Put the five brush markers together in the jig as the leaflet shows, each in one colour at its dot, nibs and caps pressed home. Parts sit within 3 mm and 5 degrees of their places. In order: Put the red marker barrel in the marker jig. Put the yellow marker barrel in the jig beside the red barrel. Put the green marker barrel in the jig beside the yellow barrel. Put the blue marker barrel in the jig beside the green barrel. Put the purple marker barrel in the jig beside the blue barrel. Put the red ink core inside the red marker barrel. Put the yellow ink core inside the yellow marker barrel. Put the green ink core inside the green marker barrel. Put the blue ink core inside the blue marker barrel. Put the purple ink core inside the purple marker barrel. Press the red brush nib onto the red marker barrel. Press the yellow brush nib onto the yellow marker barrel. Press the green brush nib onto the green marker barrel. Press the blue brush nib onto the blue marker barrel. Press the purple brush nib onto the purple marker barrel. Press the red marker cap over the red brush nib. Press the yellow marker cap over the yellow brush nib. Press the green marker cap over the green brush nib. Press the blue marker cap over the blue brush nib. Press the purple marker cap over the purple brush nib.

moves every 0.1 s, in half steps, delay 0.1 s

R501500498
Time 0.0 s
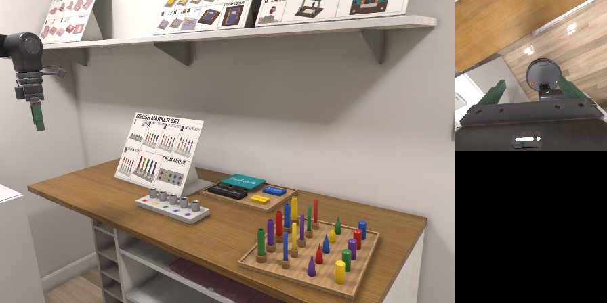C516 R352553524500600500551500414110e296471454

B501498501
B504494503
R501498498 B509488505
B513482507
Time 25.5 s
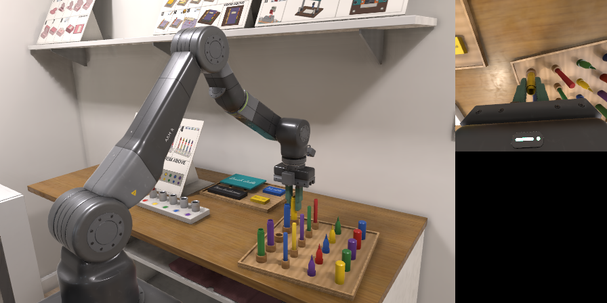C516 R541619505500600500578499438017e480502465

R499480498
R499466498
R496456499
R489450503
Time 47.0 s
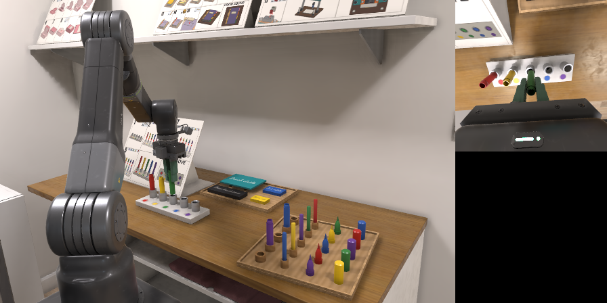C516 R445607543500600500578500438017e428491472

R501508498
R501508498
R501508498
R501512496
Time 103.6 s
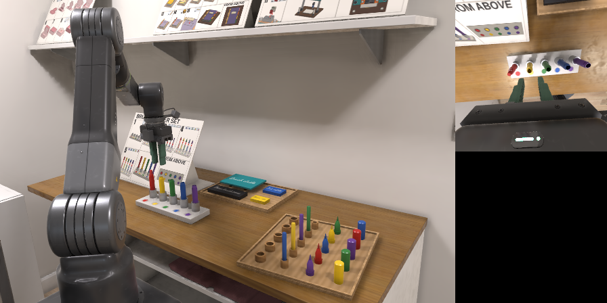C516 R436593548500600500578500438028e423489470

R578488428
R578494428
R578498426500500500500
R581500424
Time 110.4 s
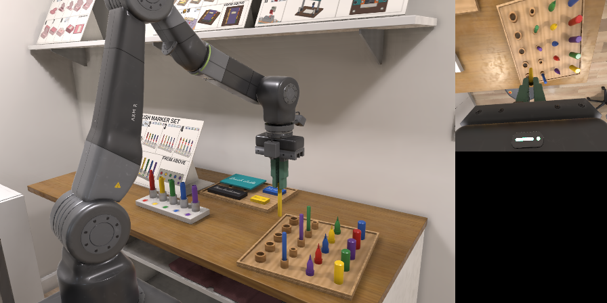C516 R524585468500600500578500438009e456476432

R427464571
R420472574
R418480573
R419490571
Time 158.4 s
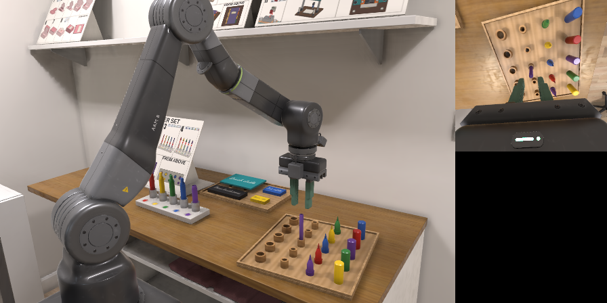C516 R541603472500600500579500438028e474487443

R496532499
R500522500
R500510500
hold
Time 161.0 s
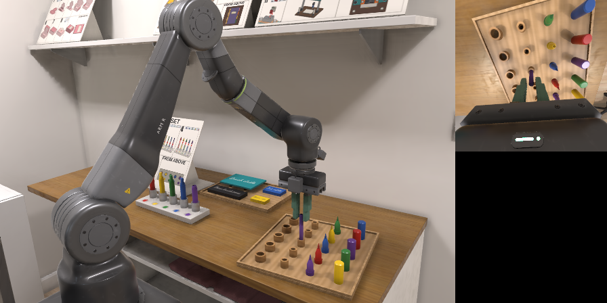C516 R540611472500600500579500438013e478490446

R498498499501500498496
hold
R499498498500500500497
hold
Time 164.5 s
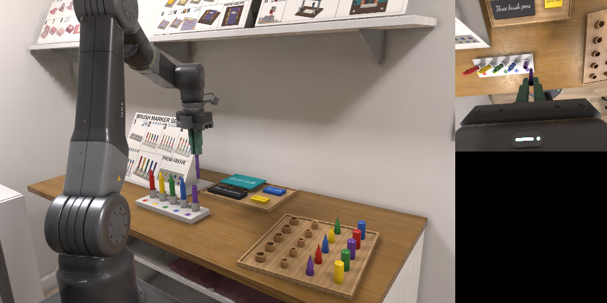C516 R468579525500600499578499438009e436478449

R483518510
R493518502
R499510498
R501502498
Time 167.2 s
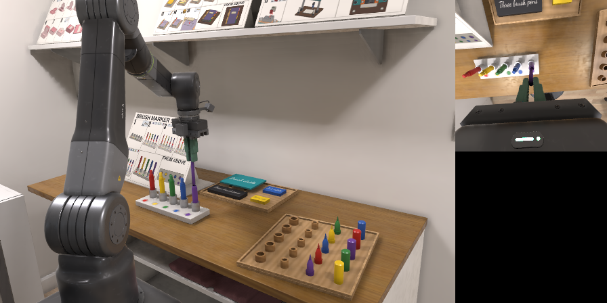C516 R465585528500600500579500438009e436480453

R499502498
R499502498
hold
R501502498
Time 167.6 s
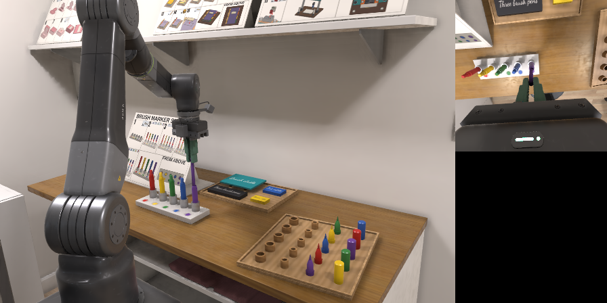C516 R465586528500600500578500438009e436480454

R501504496
R501506496
R499508498
R499510498
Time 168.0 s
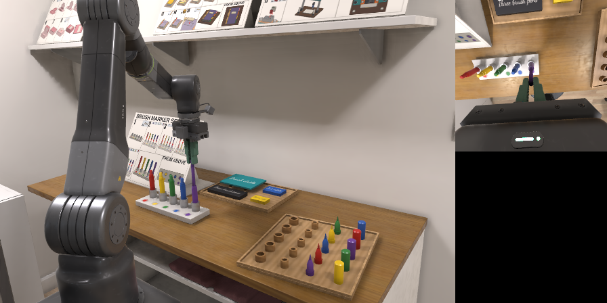C516 R465587528500600500578500438009e436480454

R501510498
R501510498
R499510498
R499510498
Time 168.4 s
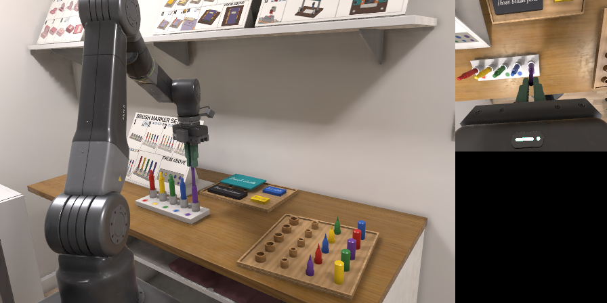C516 R465590528500600500578500438009e436481456

R501508498
R501508498
R501510498
R501510496
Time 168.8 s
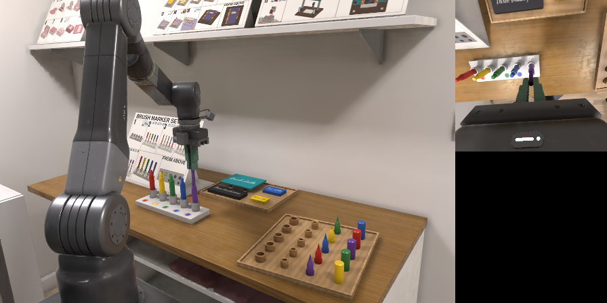C516 R465592528500600500578500438009e436482457

R501510496
R499508498
R499508498
R501510498
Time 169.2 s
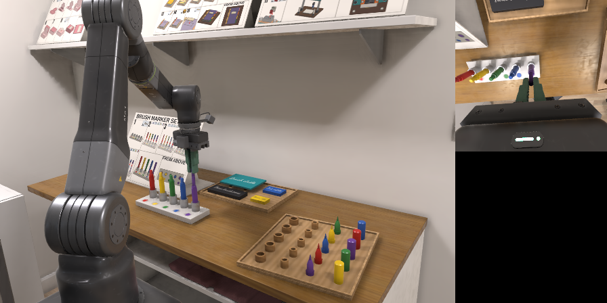C516 R465595528500600500578500438009e436482458

R501510498
R501510498
R499510498
R499510496
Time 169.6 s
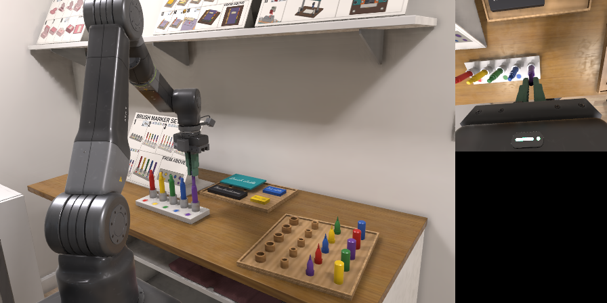C516 R465597528500600500578500438009e437483459

R499508496
R501508498
R501510498
R501510498
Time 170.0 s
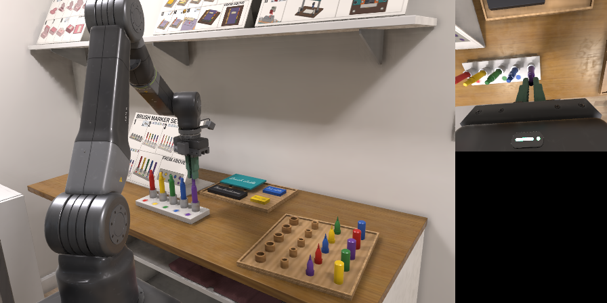C516 R465600528500600500579500438009e437484461

R501508498
R501508498
R499510498
R499508498
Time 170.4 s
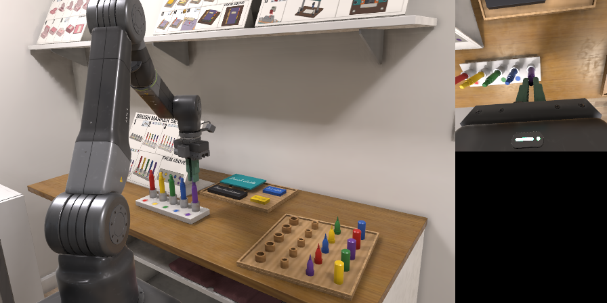C516 R465602528500600500578500438009e437484462

R501504498
R501504496
hold
R499502498
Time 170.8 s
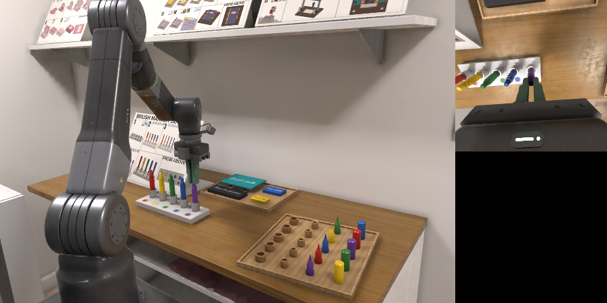C516 R465604527500600500578500438009e437485463

R499502498
R501502498
R501502498
R501502498
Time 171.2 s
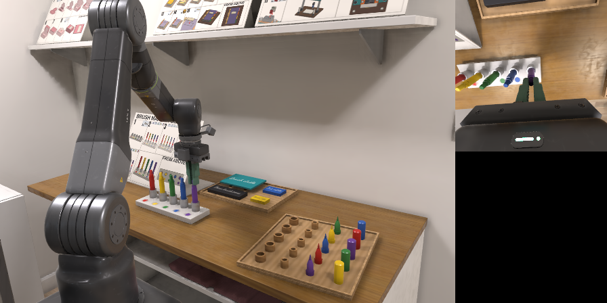C516 R465604528500600500579500438009e437485463

hold
R499500498
hold
hold
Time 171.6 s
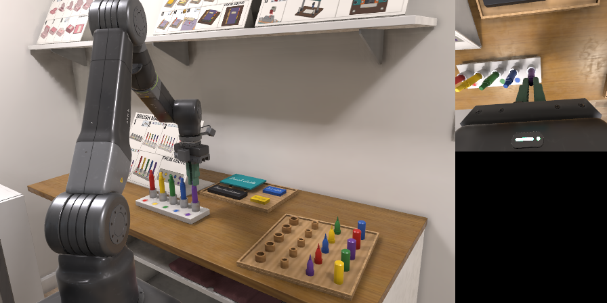C516 R465605528500600500578500438009e437486464

R501498496500500500521
hold
hold
hold
hold
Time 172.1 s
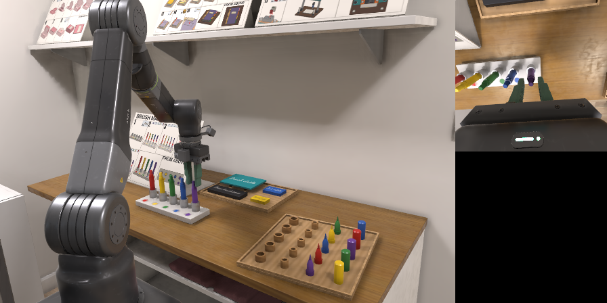C516 R465605528500600500578500438030e437486464

hold
hold
R499488498
R499476498
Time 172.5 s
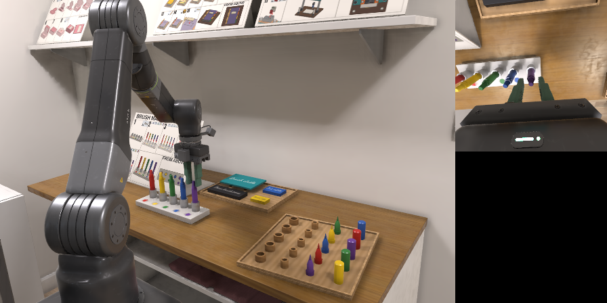C516 R465605528500600500578500438030e437486464

R501466498
R505464495
R516466486
R525472476
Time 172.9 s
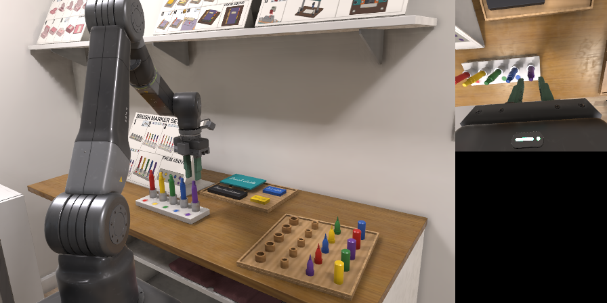C516 R466599527500600500579500438030e437483460

R535478462
R547484450
R560490440
R570496434500500500504
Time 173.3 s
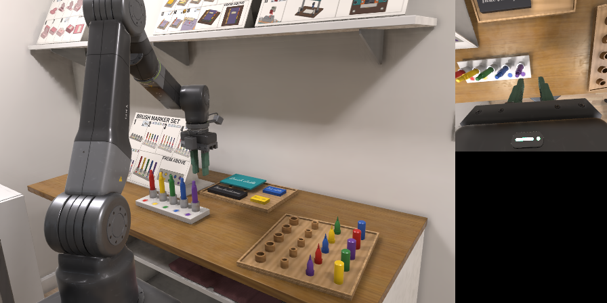C516 R473594520500600500579500438030e439480454

R577502430
R580506426
R577508423
R574508425
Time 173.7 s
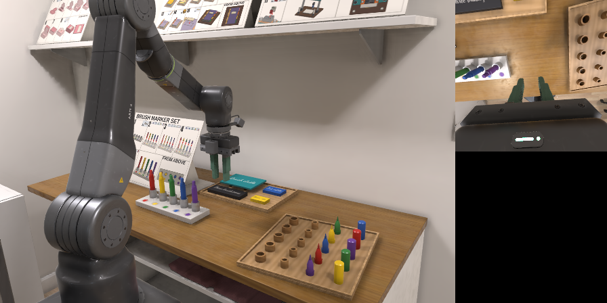C516 R490594505499600500579501438030e446479447

R576506425
R578506426
R581508424
R583510425
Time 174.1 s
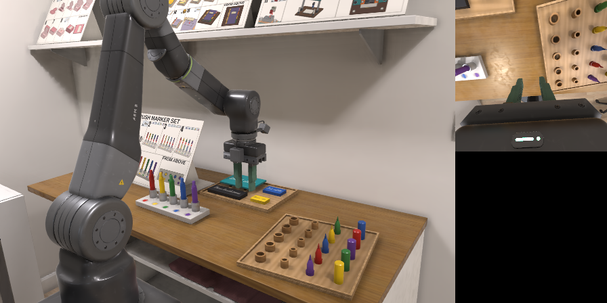C516 R507596489499600500579501438034e453478442

R583510425
R580510426
R578512428
R573518431
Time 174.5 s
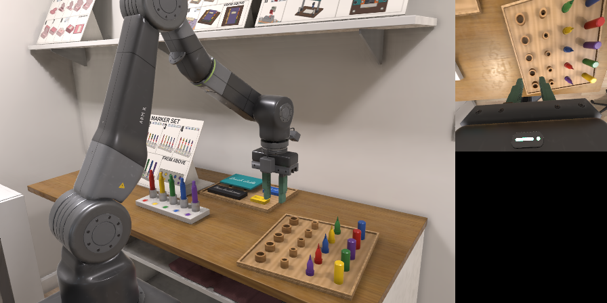C516 R525598472499600500579501438034e463480439

R567526435
R561532442
R548536453
R537540464
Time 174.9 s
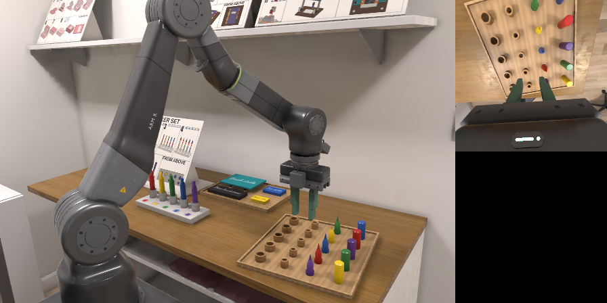C516 R541604458499600500579501438034e474485437

R523546475
R513550483
R505552489
R499548496
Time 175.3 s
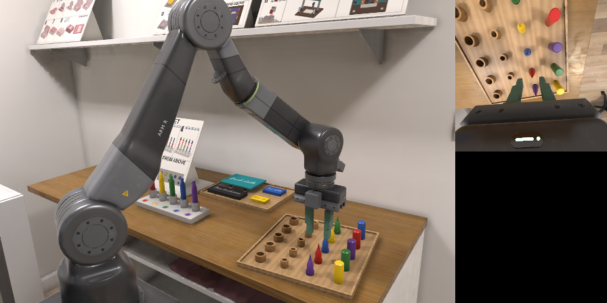C516 R547614452499600500579500438034e484490438

R496538499
R496528499
R498514499
hold
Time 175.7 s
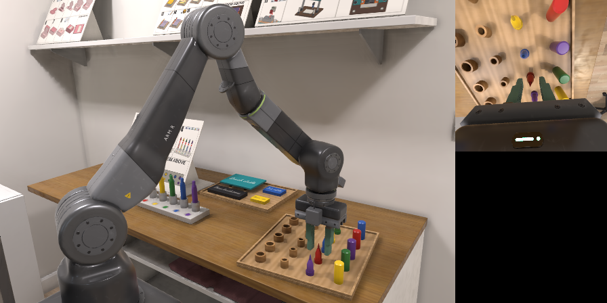C516 R547624452500600500579500438034e489494440

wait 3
R498498501
R496498501
R496498501
hold
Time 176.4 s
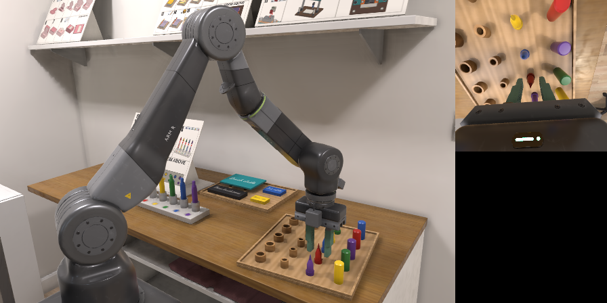C516 R547624452500600500579500438034e489495440

hold
R498504501
R496510501
R496512499
R496510499
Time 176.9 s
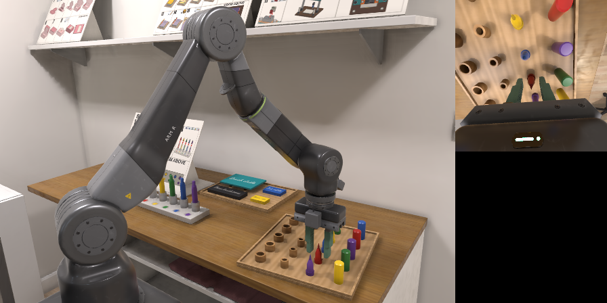C516 R547625452500600500579500438034e489495441

R496508499
R498506499
R498504499
hold
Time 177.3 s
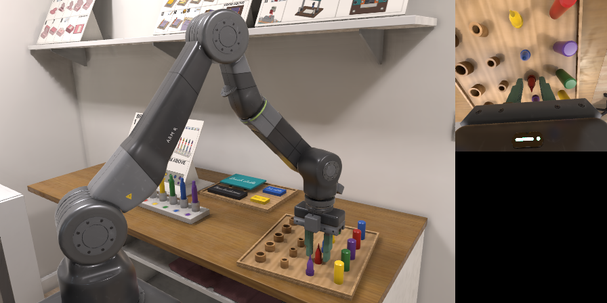C516 R547628452500600500579500438034e491496441

hold
hold
hold
R498498499500500500466
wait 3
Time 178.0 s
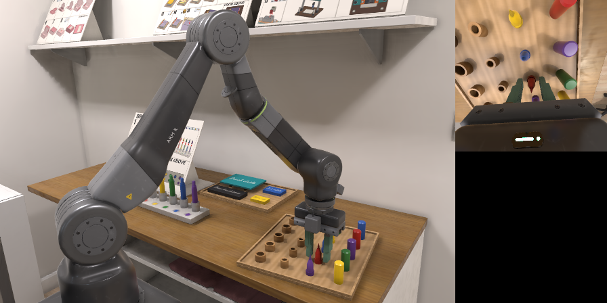C516 R547628452500600500579500438025e491496442

hold
hold
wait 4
R498488501
R496474501
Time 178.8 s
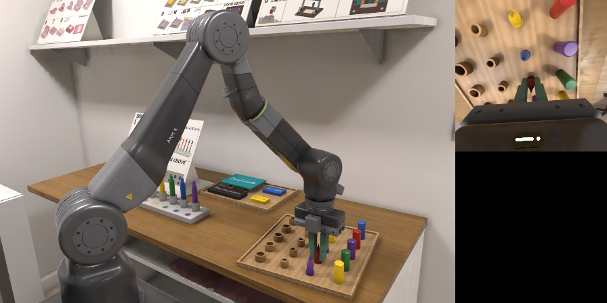C516 R547628452500600500579500438014e491496441

R496460501
R498450501
R493438504
R487428509
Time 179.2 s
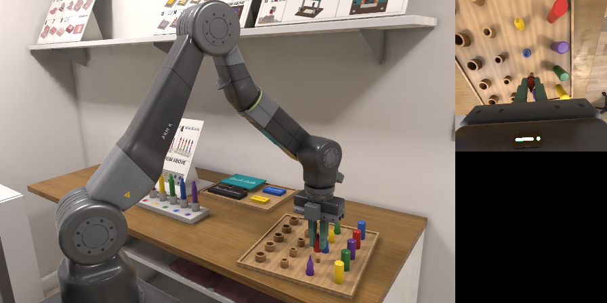C516 R547619452500600500579500438014e486492439

R479428517
R468432525
R460440533
R452446541
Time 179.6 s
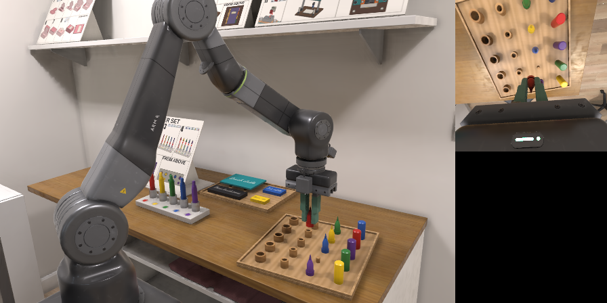C516 R541603457500600500579500438014e476485436

R440454552
R430460560
R423468564
R420474567
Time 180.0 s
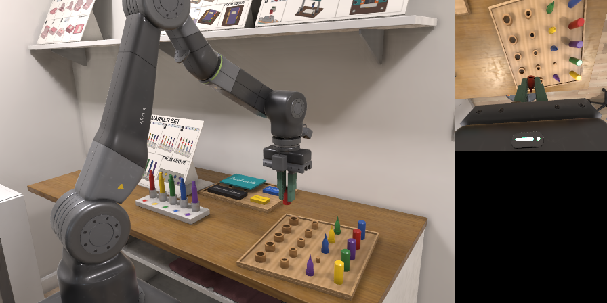C516 R528594469500600499578500438014e463480436

R419482569
R421490570
R421496570
R419498569
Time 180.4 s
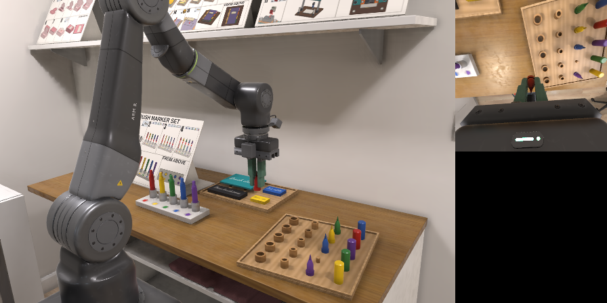C516 R510591484500600499578499438014e453477438

R422498568
R422496566
R422496566
R420496567
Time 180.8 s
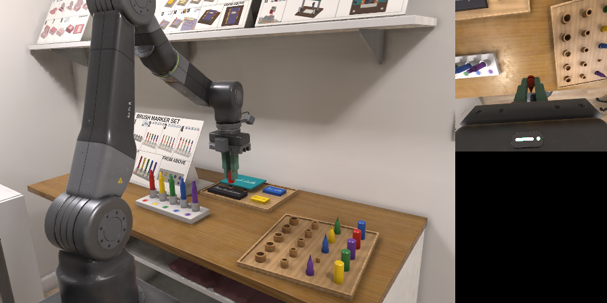C516 R493590500500600499578499438014e446477442

R419496569
R420494572
R421496570
R419498569
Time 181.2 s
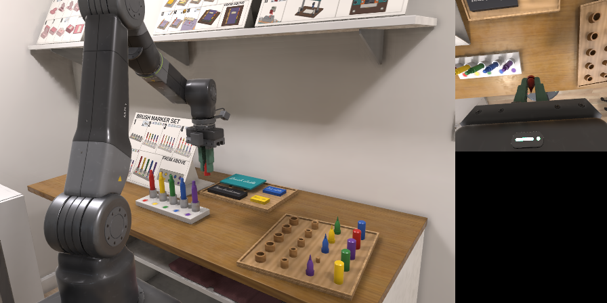C516 R475589515500600499579499438014e440478447

R419500569
R419498569
R419496569
R420496567
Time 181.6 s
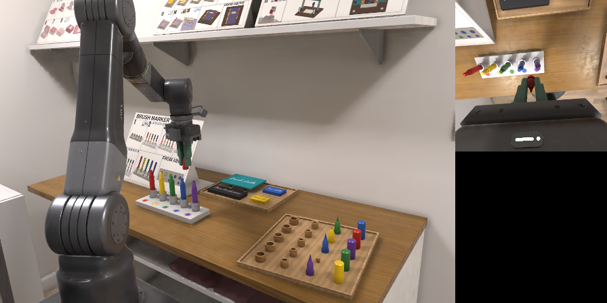C516 R457589531500600499578499438014e434481455

R422498566
R423496564
R427496563
R432498560
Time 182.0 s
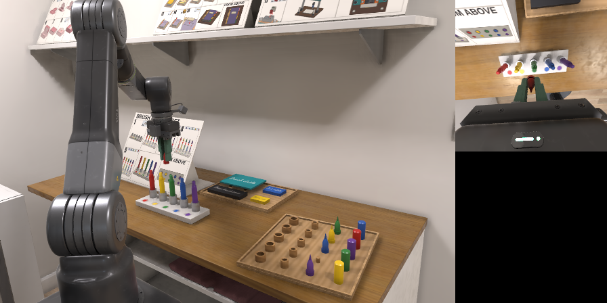C516 R440588546500600499578499438014e427486465

R440504552
R451508543
R463512531
R471516521
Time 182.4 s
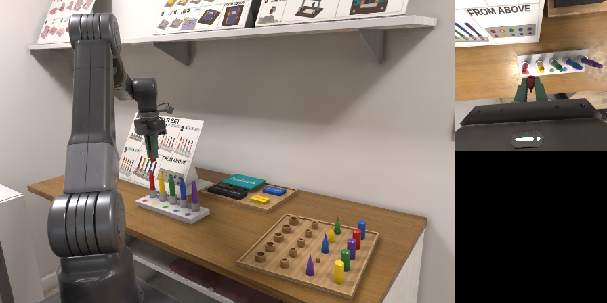C516 R427590557500600499578500438014e421492473

R482520512
R490516506
R498510499
hold
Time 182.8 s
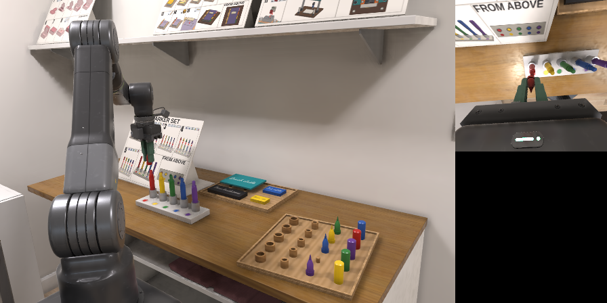C516 R424594560500600500579500438014e418495477

R501498496
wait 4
R501498496
hold
hold
R501498496
hold
R501500496
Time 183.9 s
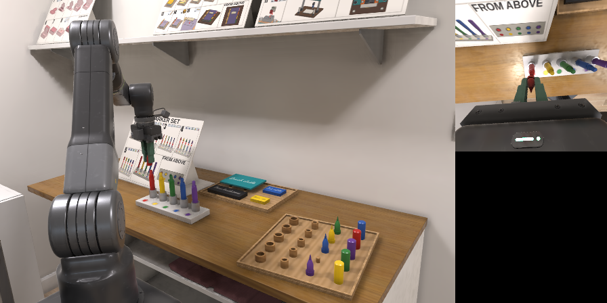C516 R424594560500600500579500438014e419495477

R503506497
R503512497
R502512499
R501510498
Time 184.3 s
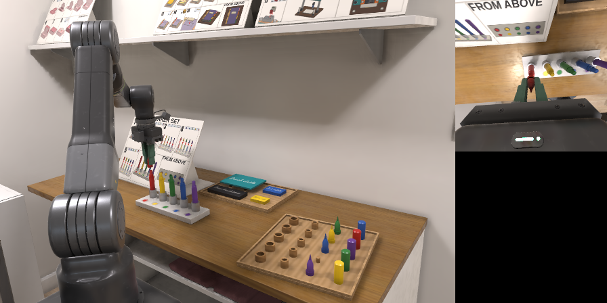C516 R424596560500600500579500438014e419495478

R501506496
R501502496
R501500496
hold
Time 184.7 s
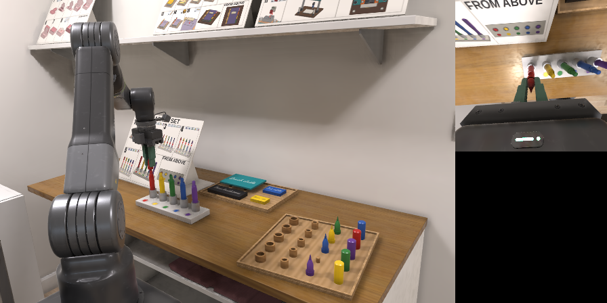C516 R424598560500600500579500438014e419496478

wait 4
R501500498
hold
R499502496
R499502496
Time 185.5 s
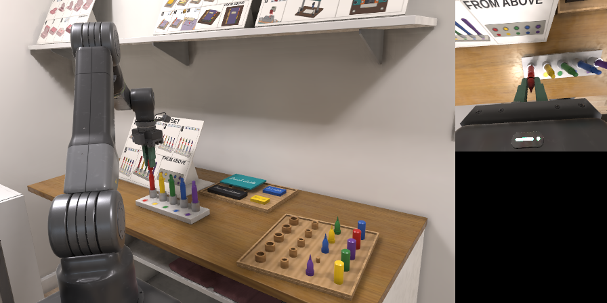C516 R425598560500600500579500438014e419496478

R501502498
R501504498
R501506498
R501506498
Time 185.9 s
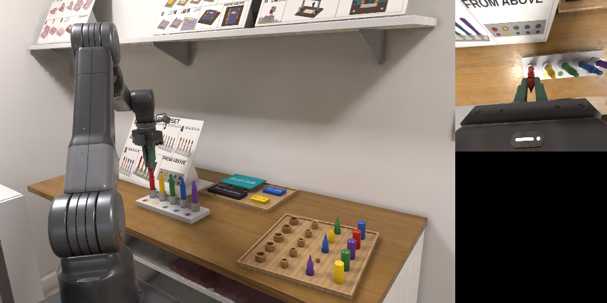C516 R424599560500600500579500438014e419496479

R499506498
R499506496
R499506496
R501504498
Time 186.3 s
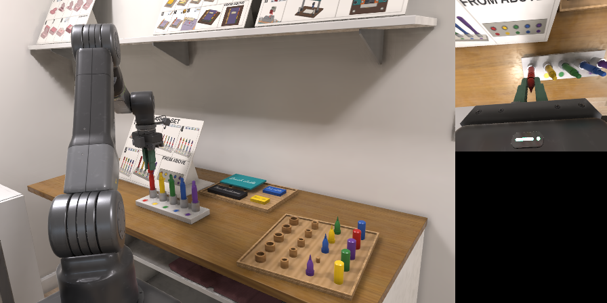C516 R424601560500600500579500438014e418497479

R501504498
hold
R501502496
hold
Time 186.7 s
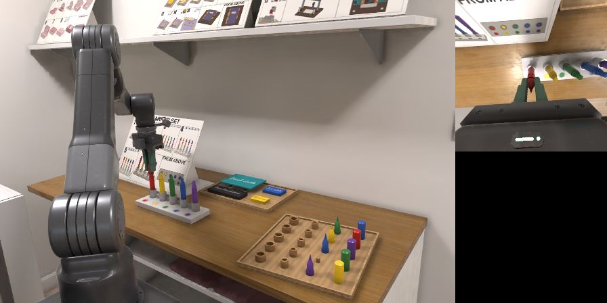C516 R424602560500600500579500438014e418497480

R501502498
hold
R501500498
R501500496
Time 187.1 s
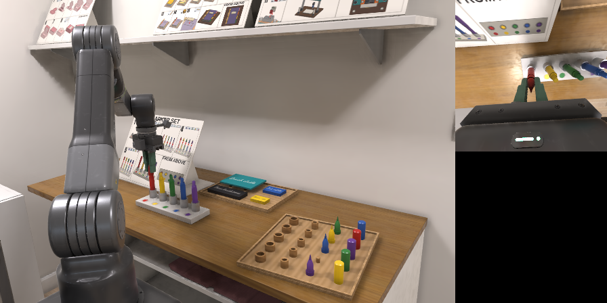C516 R424603560500600500579500438014e418498480

R501502496
R501502496
R501502496
hold
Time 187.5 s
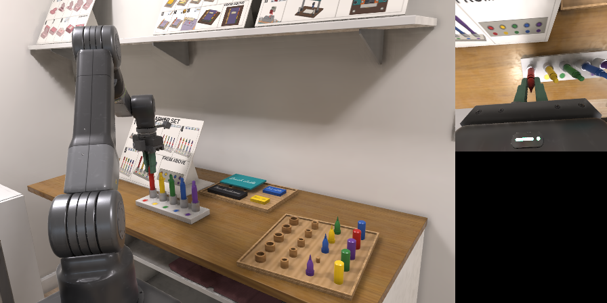C516 R424604560500600500579500438014e418498480

R501500498
R499502498
hold
R501502496
